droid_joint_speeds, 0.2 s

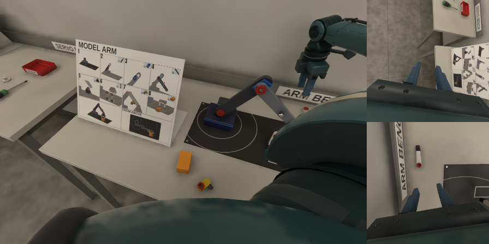R joints 41 92 -49 69 84 -87 -72, 300 -702 130, -15 -14 -98, -77 64 2, 45. L joints 136 82 -102 135 -88 87 -99, 380 300 344, 56 -3 -83, 38 -88 29, 36. Torso joints 414. Base. Head -32 48. Camera 96 -42 520, 57 -35 -74, -53 -85 0

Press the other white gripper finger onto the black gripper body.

[-0.11, 0.04, -0.10, -0.12, -0.09, 0.26, 0.09, 0.59, 0.00, 0.00, 0.00, 0.00, 0.00, 0.00, 0.00, 0.67, 0.000, 0.000, 0.000, 0.00, 0.00, 0.00]
